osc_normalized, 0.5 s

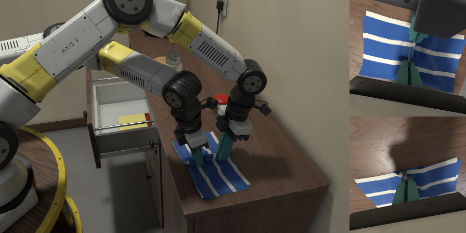R 559 -467 242, -15 13 -98, -62 -79 -1, 4. L 503 -418 242, 18 -12 -98, -62 -78 -2, 5. Camera -87 -698 884, 68 42 -60, 52 -85 0

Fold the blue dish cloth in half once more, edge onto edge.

[0.193, -0.096, 0.303, 0.042, -0.224, -0.461, 0.89, 0.296, -0.013, 0.313, 0.033, -0.235, -0.462, 0.89]
